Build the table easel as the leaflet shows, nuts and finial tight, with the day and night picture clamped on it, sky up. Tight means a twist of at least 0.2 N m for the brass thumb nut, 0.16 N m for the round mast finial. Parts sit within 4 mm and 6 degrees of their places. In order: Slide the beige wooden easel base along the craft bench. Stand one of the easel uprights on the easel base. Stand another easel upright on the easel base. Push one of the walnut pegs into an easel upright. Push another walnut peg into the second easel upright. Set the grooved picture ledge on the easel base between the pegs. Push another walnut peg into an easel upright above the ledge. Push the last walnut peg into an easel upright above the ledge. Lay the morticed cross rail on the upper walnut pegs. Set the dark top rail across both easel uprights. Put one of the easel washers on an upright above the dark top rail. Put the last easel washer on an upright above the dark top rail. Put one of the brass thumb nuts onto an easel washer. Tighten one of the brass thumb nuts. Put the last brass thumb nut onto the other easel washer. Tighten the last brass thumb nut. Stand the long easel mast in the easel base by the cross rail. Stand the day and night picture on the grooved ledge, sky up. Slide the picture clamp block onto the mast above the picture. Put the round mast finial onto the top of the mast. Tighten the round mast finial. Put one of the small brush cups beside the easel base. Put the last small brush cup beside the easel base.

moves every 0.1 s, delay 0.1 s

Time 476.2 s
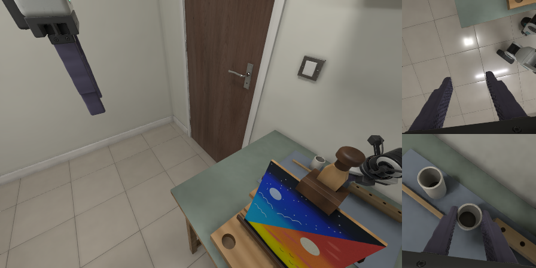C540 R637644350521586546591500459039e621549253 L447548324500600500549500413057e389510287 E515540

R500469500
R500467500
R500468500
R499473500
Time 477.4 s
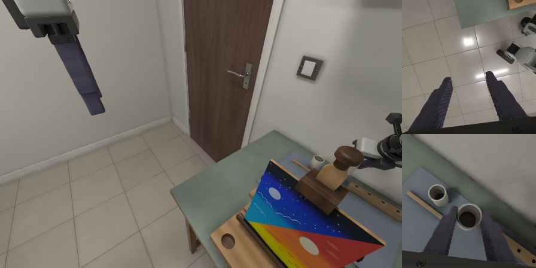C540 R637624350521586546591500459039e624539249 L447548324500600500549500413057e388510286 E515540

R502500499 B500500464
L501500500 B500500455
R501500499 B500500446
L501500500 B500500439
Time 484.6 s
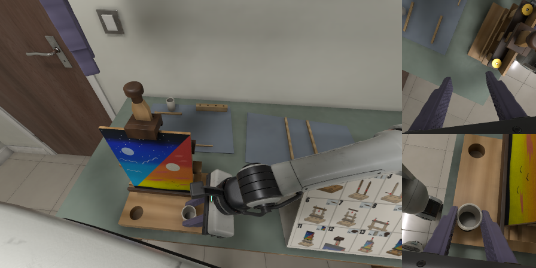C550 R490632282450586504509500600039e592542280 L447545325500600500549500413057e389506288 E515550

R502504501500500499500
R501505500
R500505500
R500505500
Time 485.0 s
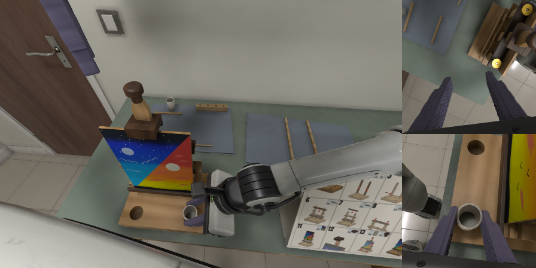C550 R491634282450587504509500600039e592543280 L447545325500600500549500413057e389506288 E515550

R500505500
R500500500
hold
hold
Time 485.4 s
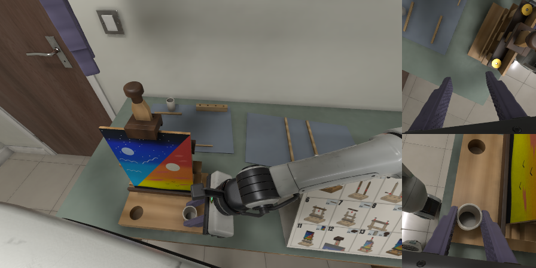C550 R491635282450587505509500600039e592544280 L447545325500600500549500413057e389506288 E515550

hold
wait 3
R501502500
R501504500
R501506500
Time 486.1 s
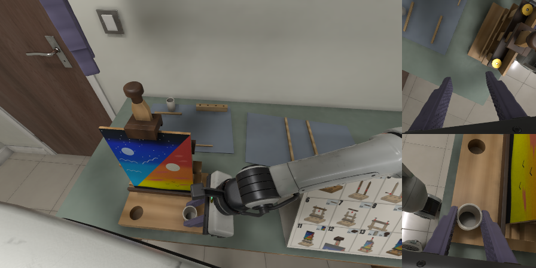C550 R491635282450587505509500600039e592544280 L447545325500600500549500413057e389506288 E515550

R501508501
R500500501
hold
hold
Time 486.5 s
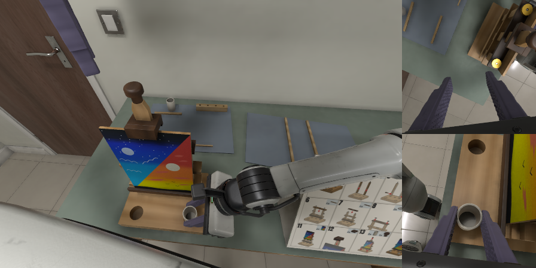C550 R491635282450587504509500600039e592544280 L447545325500600500549500413057e389506288 E515550

R501500500501500500500
hold
hold
R500496501
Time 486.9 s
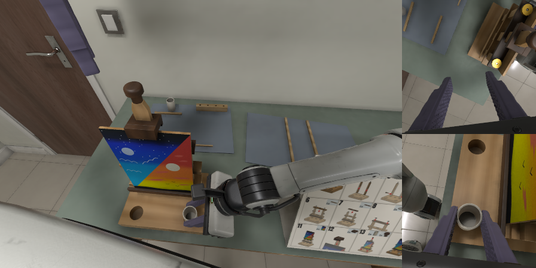C550 R491635282450587505509500600039e592544280 L447545325500600500549500413057e389506288 E515550

R500493501
R500494500
hold
hold
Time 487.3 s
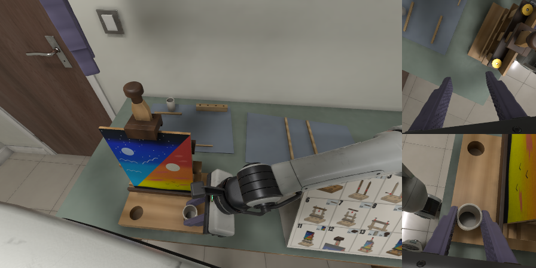C550 R491633282450587505509500600039e592543280 L447545325500600500549500413057e389506288 E515550

hold
R499500500
R498500499499500501500
R497501499
R499503500
R500505500
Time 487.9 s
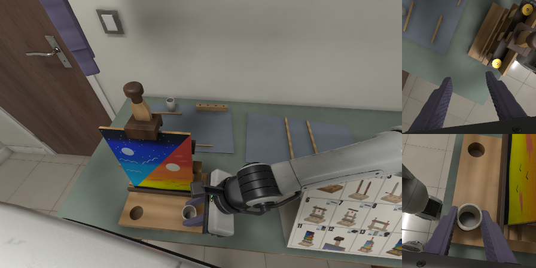C550 R490633282450586504509501600039e592543280 L447545325500600500549500413057e389506288 E515550

R500505500
R500505500
R500505500
R499506500
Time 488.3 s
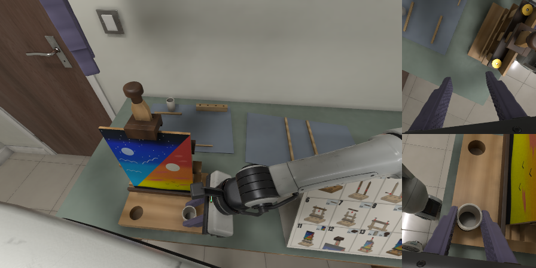C550 R490635282450586504509501600039e592545280 L447545325500600500549500413057e388506288 E515550

R499505500
R499505500
R499505500
R499505500
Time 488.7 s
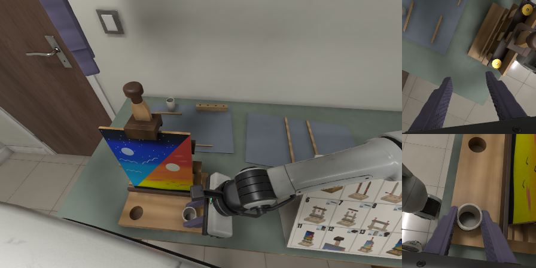C550 R490637282450587504509501600039e592547280 L447545325500600500549500413057e389506288 E515550

R499505500
R499505500
R499505500
R499505500
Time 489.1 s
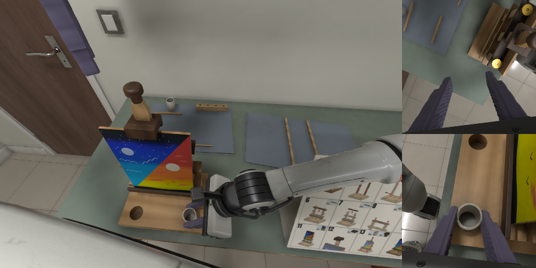C550 R490640282450587504509501600039e591548280 L447545325500600500549500413057e389506288 E515550

R499505500e498501501
R499504500
R500500500e501502499
Re500503499
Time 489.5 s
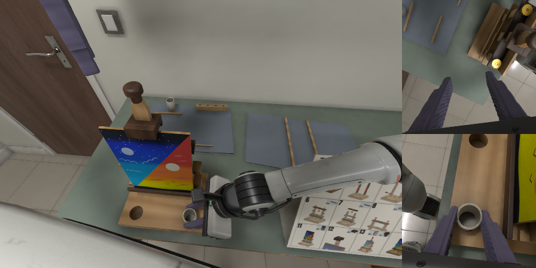C550 R490641282450586504509500600039e591549280 L447544325500600500549500413057e388506288 E515550

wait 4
R499500500500500500514
R499500500500500500510
hold
hold
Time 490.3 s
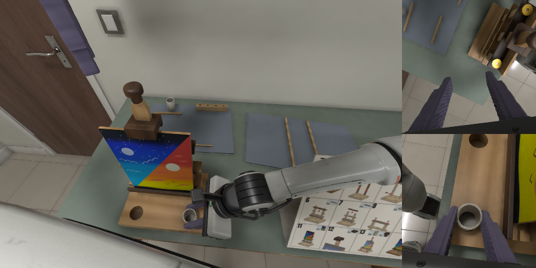C550 R490641282450586504509500600039e591549280 L447545325500600500549500413057e389506288 E515550

hold
hold
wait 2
R507489500 L502512511503496498497
R513478499 L505525522506492496507
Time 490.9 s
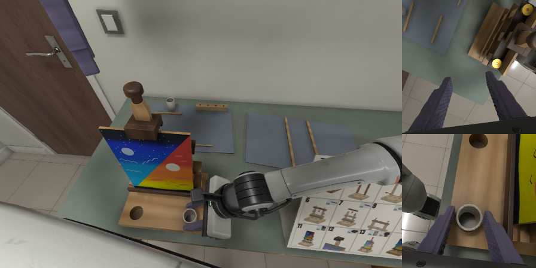C550 R490640282450586504509501600049e591549280 L447545326501600501550501413057e389506288 E515550

R516472499 L507535532508489495500
R518470499 L508541539510487494500
R525464501500501496500 L508545542511485493500
R533458504501501491500e513452485 L508545542512485492500e495516502
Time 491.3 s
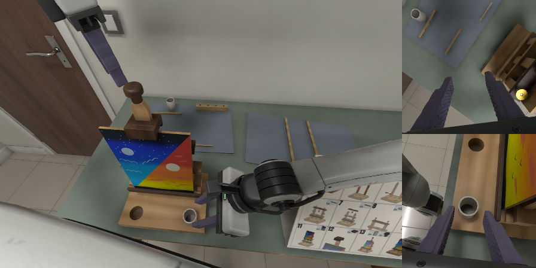C550 R498627282450587504509500600049e599540276 L450561341507599514565506424054e386513290 E515550

R539455506501501486500 L508545542512486492500
R542453508501502483500 L508544542512485492500
R544453510502502481500 L508544542512485493500
R547454510502502480500 L508544543512485493500
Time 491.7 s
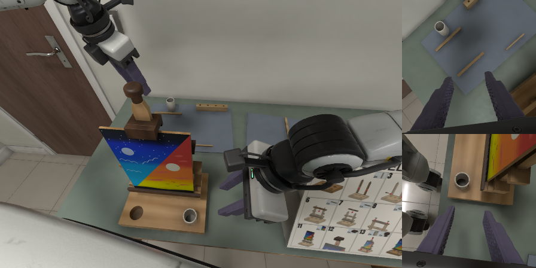C550 R516607285470595508512495599049e605518267 L454581359512594532581509442054e385520292 E515550

R549455510502503479500 L507544543512485493500
R551457511502503479500e496465478 L507544542512485493500e512514515
R554459512502503478500 L507543542513485492500e515515517
R556461512502503476500 L507543542513486492500e520519520
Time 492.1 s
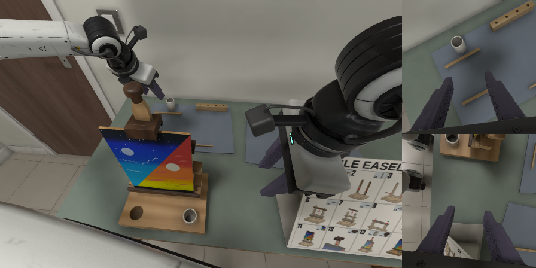C550 R537587290500599513513487598049e605502257 L457601378511586550593509464054e390526299 E515550

R557463512503503476500 L506544542512486493500
R555466512503503477500 L506543542511486493500
R545474510502503481500 L506540540510488494500
R531482507501502486500 L505537536508490495500
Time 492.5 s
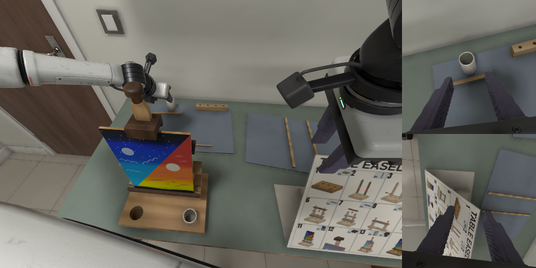C550 R561572294532593516511479597049e604493249 L460620396508576565599503485054e400536308 E515550

R516490504501501492500 L503529529506494497500
R506497502 L502519521
L501509511
R500500500500500499500
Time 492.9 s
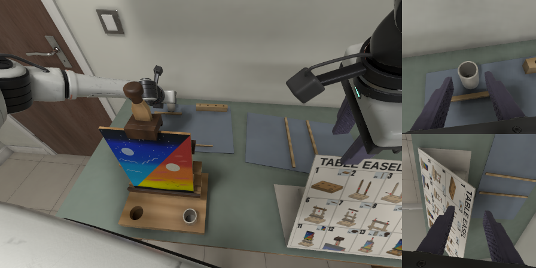C550 R567569296541590517511477597049e603491248 L461631407505571570600500492054e410547313 E515550

hold
hold
hold
hold
L500507507e508502503
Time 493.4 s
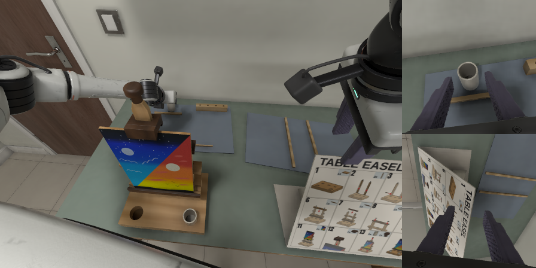C550 R567569296542589517510477597049e602491248 L461631407505571571600500492054e411548313 E515550

L500513514500499499500e515506505
L501515516
L501514514
L501512512
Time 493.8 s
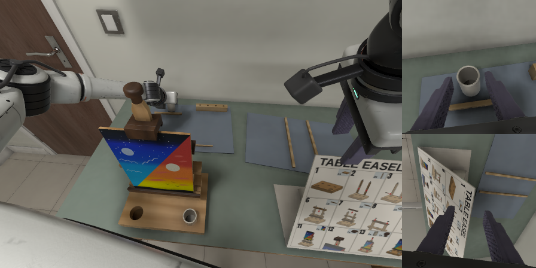C550 R567569296542589517510477597049e602491248 L461637413505571570600499493054e416550315 E515550

L501511510
L500506506
hold
hold
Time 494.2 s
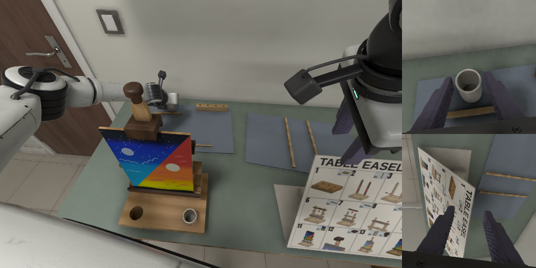C550 R567569296542589517510477597049e602491248 L461641416505571571600499493054e421554316 E515550

L500499500500500500460
L501500501500500500460
L500500501500500500460
L500500500
L500500500500500500460
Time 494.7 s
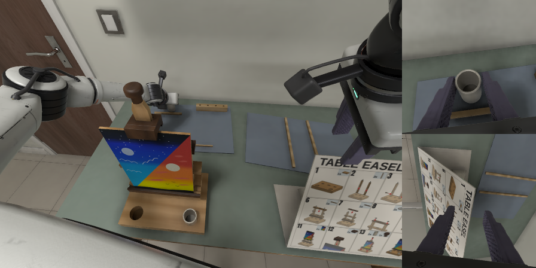C550 R567569296542589517510477597049e602491248 L461640417505571570600499493040e421554316 E515550

hold
L500500500
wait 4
L500489500
L500478500
L500472499
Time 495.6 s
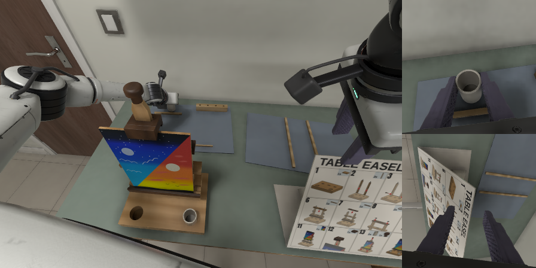C550 R567569296542589517510477597049e602491248 L461639417505571571600499493039e420553316 E515550

L499471498
L494468492498502500500e482474496
L486467483495505501500
L476476469490509501500
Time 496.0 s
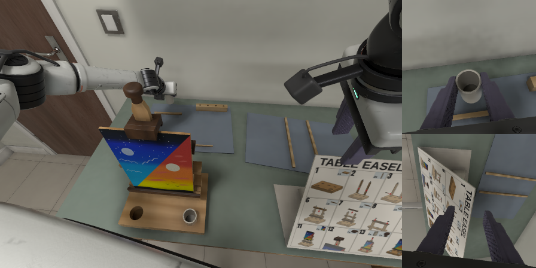C550 R567569296542589517510477597049e602491248 L460626415506571570600499492039e414544315 E515550

L468488457487511500500
L465495450486513499500
L466497447486515499500
L469499445486516499500
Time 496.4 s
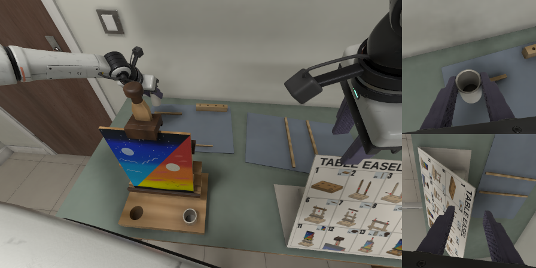C550 R567569296542589517510477597049e602491248 L448618398515581556597497477039e395536304 E515550

L471501444486516499500
L473503442487517498500
L476504441487517497500
L478505439488518496500
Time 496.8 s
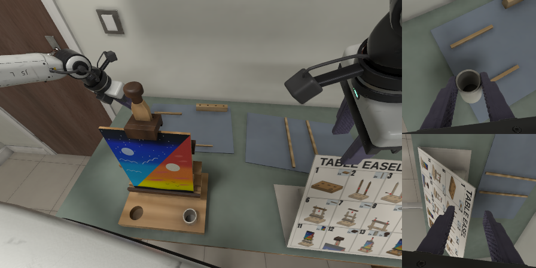C550 R567569296542589517510477597049e602491248 L435618374528590534589489455039e378537288 E515550

L481505438489519495500
L484506437490519495500
L487506436491519494500
L492507435492520493500
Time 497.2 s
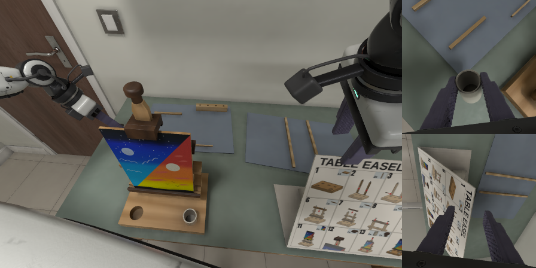C550 R567569296542589517510477597049e602491248 L427620347540591511573476436039e369541273 E515550

L496507436494520492500
Re500500500 L501507436496520491500e492509467
L507506437499520490500
L516505440503520489500
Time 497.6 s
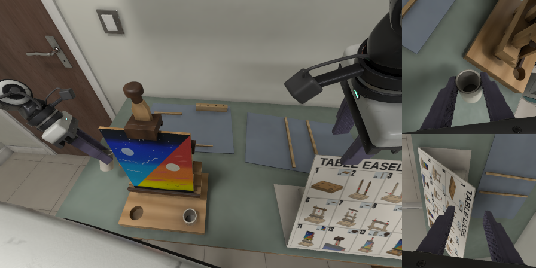C550 R567569296542589517510477597049e602491248 L425623319551586491548463420039e364544258 E515550

L523504443506520488500
L532501452513519487500e499508464
L540501461519518486500
L544504472523517487500e500498478
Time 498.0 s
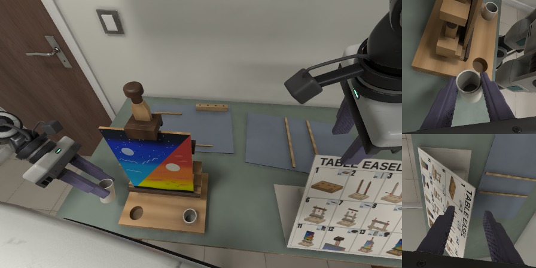C550 R567569296542589517510477597049e602491248 L435624295561578484515468406039e363548242 E515550

L541508481523514489500e500490495
L527515490515508493500e499490508
L511520497507503497500e499492517
L502515500
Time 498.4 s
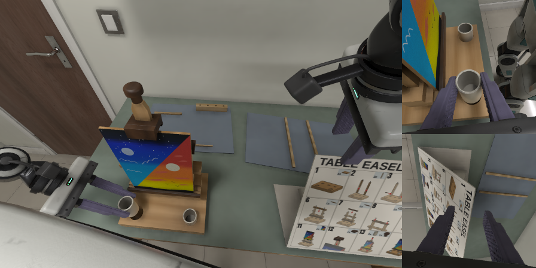C550 R567569296542589517510477597049e602491248 L451628286570571493492498400039e363545238 E515550

hold
hold
hold
hold
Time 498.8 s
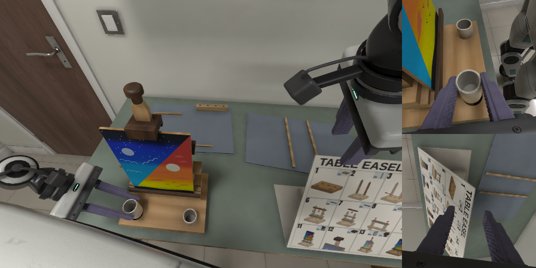C550 R567569296542589517510477597049e602491249 L452632286571571494492500400039e363544241 E515550

L499502500500501501500
L498504499e500496508
L499505500
L500505500
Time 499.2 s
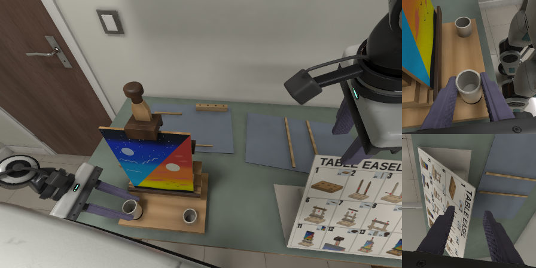C550 R567569296542589517510477597049e602491248 L452632285570571493491499400039e363543243 E515550

L500504500
L500505500e500497509
L500505500e501496511
L500505500
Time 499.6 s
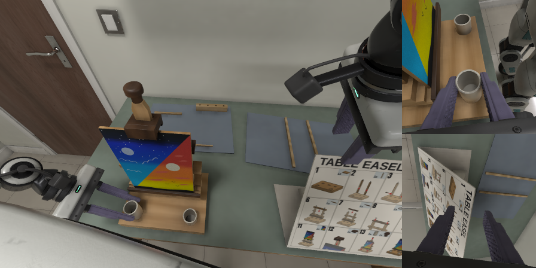C550 R567568296542589517510477597049e602491248 L452635286570571493491500400039e363542246 E515550

L500505500
L499505500
L499505500e500499509
L500505500e500498510
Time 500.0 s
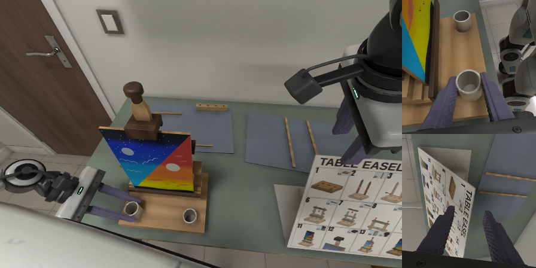C550 R567569296542589517510477597049e602491248 L452637286570571493491500400039e363542248 E515550

L500505500
L500505500
L500505500
L500505500
